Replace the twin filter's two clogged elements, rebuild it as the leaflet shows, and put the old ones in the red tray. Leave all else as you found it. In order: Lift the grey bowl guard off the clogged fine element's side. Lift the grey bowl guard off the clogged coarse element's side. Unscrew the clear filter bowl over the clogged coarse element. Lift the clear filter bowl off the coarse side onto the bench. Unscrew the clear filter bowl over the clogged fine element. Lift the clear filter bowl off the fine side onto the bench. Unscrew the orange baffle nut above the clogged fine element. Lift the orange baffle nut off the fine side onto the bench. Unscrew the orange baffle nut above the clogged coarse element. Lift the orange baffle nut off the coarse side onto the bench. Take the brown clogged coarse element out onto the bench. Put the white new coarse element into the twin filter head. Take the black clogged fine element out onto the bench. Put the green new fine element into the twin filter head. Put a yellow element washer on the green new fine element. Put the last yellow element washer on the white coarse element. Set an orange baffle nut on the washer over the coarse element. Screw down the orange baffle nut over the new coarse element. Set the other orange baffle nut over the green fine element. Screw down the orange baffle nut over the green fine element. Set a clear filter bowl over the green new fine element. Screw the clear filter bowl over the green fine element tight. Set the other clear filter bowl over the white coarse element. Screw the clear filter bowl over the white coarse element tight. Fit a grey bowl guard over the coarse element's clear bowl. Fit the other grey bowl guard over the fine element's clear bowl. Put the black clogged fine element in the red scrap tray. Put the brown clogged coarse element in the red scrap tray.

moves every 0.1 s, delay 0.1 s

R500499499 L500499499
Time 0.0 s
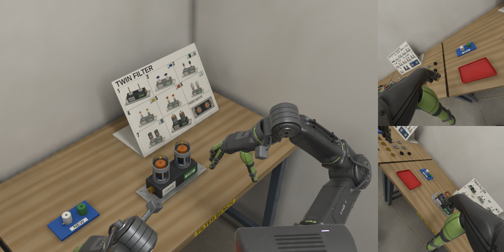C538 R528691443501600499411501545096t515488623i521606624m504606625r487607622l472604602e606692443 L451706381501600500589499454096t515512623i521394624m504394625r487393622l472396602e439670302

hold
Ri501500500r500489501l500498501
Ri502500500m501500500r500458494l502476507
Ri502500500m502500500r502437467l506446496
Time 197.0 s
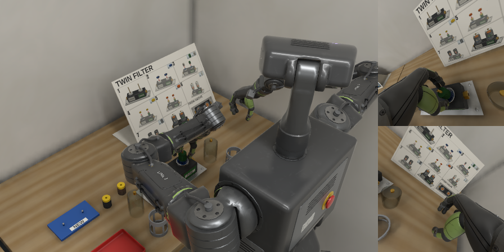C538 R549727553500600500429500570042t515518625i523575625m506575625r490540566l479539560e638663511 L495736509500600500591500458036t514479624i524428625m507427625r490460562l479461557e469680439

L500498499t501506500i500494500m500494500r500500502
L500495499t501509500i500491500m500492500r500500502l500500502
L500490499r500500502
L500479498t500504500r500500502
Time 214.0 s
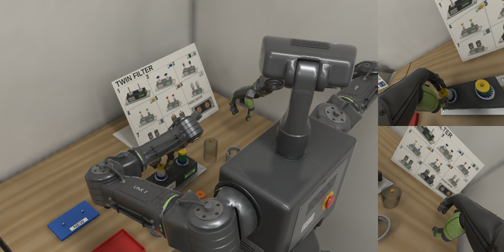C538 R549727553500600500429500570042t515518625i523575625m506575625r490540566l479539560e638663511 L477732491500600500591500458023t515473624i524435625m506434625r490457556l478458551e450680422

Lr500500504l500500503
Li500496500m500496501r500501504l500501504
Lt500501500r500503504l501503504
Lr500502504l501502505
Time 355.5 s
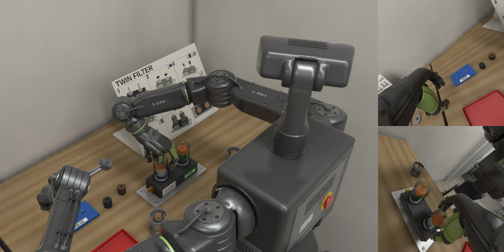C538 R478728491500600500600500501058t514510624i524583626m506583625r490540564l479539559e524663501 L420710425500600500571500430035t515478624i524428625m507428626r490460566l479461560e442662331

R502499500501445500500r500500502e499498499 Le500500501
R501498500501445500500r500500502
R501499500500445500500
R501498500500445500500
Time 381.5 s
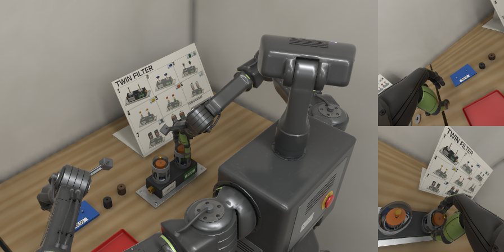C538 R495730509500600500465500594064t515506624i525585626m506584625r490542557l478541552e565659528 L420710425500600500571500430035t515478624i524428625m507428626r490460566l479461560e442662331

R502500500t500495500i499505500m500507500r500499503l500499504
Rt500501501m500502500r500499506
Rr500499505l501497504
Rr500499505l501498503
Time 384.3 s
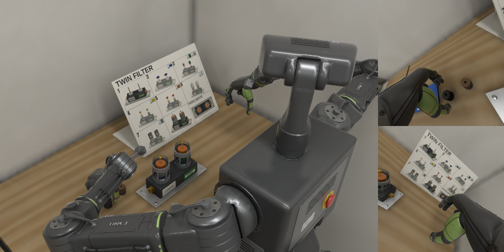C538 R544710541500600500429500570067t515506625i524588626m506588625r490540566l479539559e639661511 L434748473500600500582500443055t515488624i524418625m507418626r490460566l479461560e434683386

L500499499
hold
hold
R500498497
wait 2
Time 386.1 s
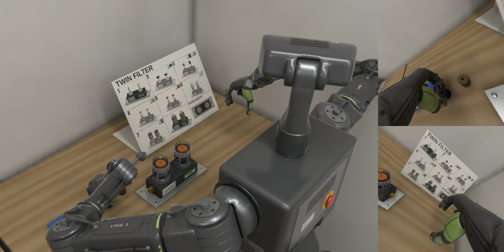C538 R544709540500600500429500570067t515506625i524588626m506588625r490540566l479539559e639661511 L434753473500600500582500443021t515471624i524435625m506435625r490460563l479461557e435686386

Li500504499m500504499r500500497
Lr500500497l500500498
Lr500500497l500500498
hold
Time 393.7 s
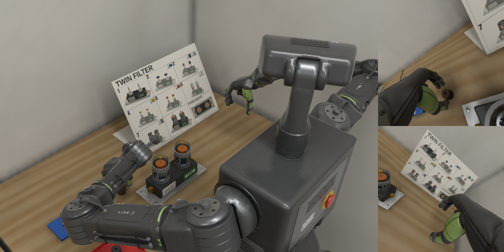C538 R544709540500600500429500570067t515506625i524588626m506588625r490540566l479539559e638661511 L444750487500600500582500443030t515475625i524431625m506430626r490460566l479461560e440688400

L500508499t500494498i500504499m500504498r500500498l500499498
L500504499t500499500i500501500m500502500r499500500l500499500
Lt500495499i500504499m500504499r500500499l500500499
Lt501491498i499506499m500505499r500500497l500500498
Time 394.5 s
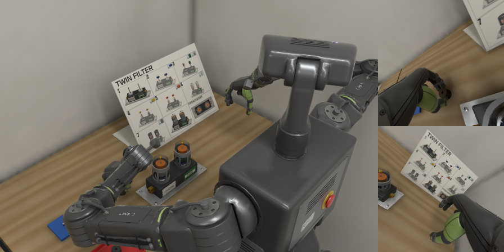C538 R544709540500600500429500570067t515506625i524588626m506588625r490540566l479539559e638661511 L444753487500600500582500443020t515471624i524435625m506436625r490460561l479460555e441689400

Lr500500497l500500498
hold
Li499506498r500499497l500500498
L500496499
L500491496
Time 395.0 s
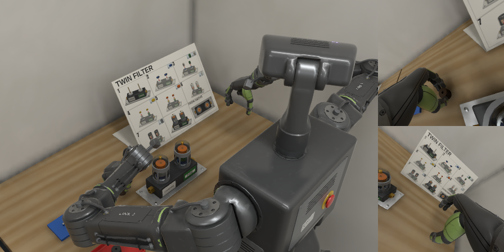C538 R544709540500600500429500570067t515506625i524588626m506588625r490540566l479539559e638661511 L444752487500600500582500443020t515471624i524436625m506436625r490459558l479460553e440689400

L499484485500499500500r500499499l500499499
L498480471500497500500e489489478
L498483457500497500500e487489467
L499490449500497500500r499499499l500499499e488492459
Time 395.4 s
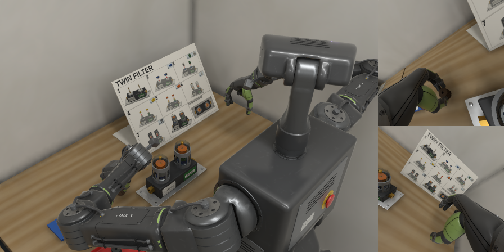C538 R544709540500600500429500570067t515506625i524588626m506588625r490540566l479539559e638661511 L443746476500600500584500446020t515471624i524436625m506436625r490458557l478459552e436685391

L498494446500496500500
L498494446500496500500
L498494446500496500500
L499494447500497499500
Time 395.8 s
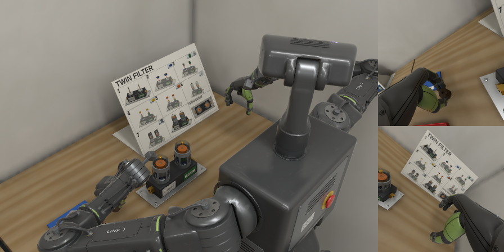C538 R544709540500600500429500570067t515506625i524588626m506588625r490540566l479539559e638661511 L442743454499600501587501451020t515471624i524436625m506436625r490458556l478458551e433683371

L498494447499497499500
L498495446499496500500e505485451
L498496446500496500500
L498499450500497500500
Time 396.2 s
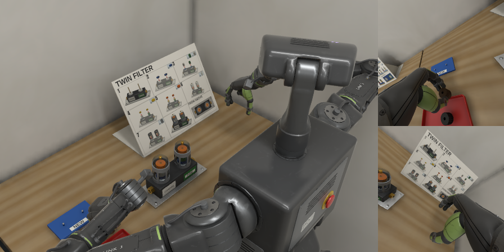C538 R544709540500600500429500570067t515506625i524588626m506588625r490540566l479539559e638661511 L441741431500600501589501455020t515471624i524436625m506436625r490458556l478458551e435677349

L499509460499497500500
L500516474500497500500
L500512487
L500504496
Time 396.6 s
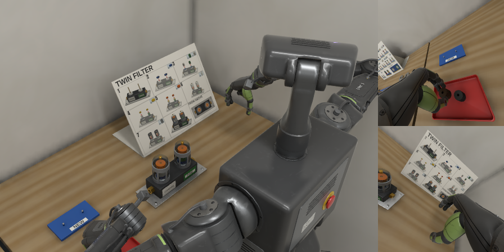C538 R544709540500600500429500570067t515506625i524588626m506588625r490540566l479539559e638661511 L441745419500600500591500458020t515471624i524436625m506436625r490458556l478458551e439675338

hold
hold
L499509499
L499517499
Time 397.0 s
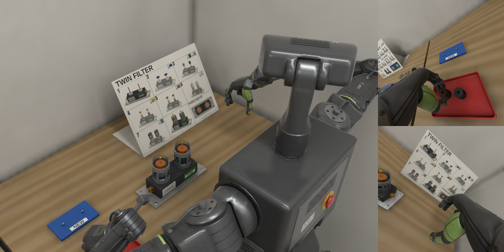C538 R544709540500600500429500570067t515506625i524588626m506588625r490540566l479539559e638661511 L441746419500600500591500458020t515471624i524436625m506436625r490458556l478458551e439676338

L500516499
L500509500
hold
L501501499
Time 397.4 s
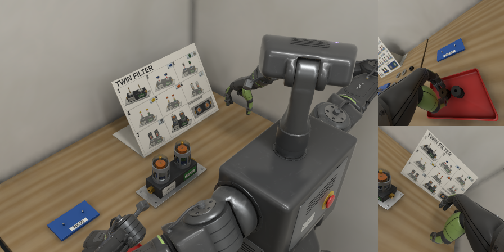C538 R544709540500600500429500570067t515506625i524588626m506588625r490540566l479539559e638661511 L440752419499600500591501458020t515471624i524436625m506436625r490458556l478458551e440678339

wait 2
L500500499t501494498i500503499m500503499
Lt500501500i500501500m500501500
L500499499t500502500i500498500m500498500
Lt500504500i500496500m500496500
Lt500506500i500492500m500492500r500501502l500501501
Lm500493500r501503503l501502505
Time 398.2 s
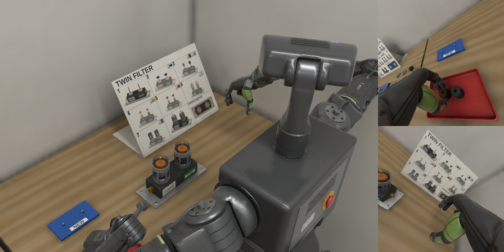C538 R544709540500600500429500570067t515506625i524588626m506588625r490540566l479539559e638661511 L440752419500600500591500458030t515476624i524431625m506431625r490458556l478458551e440678339

Lr500501506l500501503
Lr500501504l501501505
Ll501501504
Lr500500502
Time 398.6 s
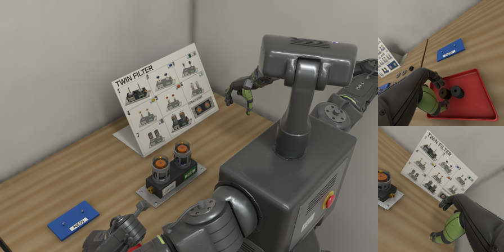C538 R544709540500600500429500570067t515506625i524588626m506588625r490540566l479539559e638661511 L440752419500600500591500458037t515479624i524427625m506427625r490460562l479461558e440678339

Lt500506500i500494500m500494500r500500502l500500502
L501496499t500512500i500489500m500489500r500500502
L501490499i500490500r500500502l500500501
L500478499r500500502
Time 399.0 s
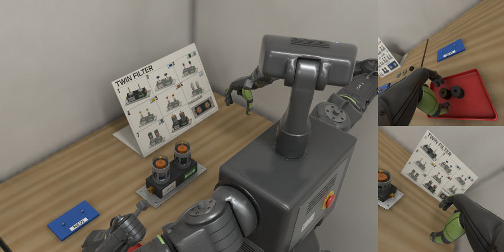C538 R544709540500600500429500570067t515506625i524588626m506588625r490540566l479539559e638661511 L440750419500600500591500458056t515489624i524418625m506417625r490460564l478460559e440677339

L500467498
L500459498
L500455499
L498458501e499483497
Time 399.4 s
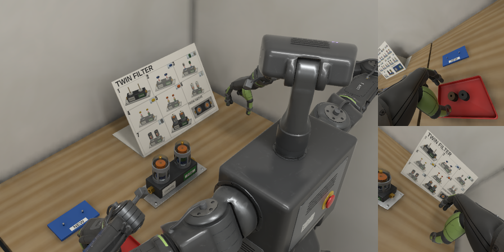C538 R544709540500600500429500570067t515506625i524588626m506588625r490540566l479539559e638661511 L440732419500600501591501459060t515491624i524416625m506416625r490460566l478461559e440671336

L496465502
L496480502
L499493500
L500499499
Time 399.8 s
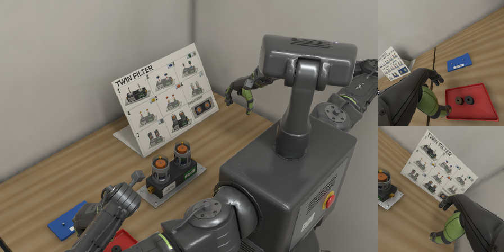C538 R544709540500600500429500570067t515506625i524588626m506588625r490540566l479539559e638661511 L439724420500600500591500459060t515491624i524416625m506416625r490460566l478461559e440668335

hold
hold
hold
hold
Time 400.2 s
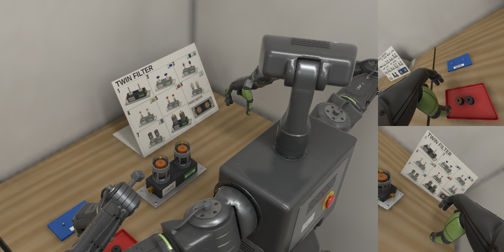C538 R544709540500600500429500570067t515506625i524588626m506588625r490540566l479539559e638661511 L439724420500600500591500459060t515491624i524416625m506416625r490460566l478461559e440668335

hold
hold
hold
hold
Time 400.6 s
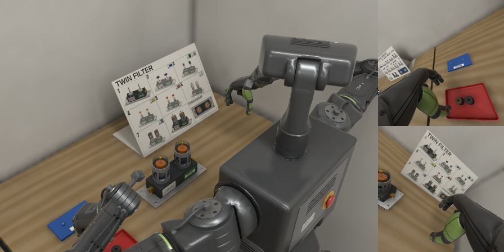C538 R544709540500600500429500570067t515506625i524588626m506588625r490540566l479539559e638661511 L439724420500600500591500459060t515491624i524416625m506416625r490460566l478461559e440668335

done
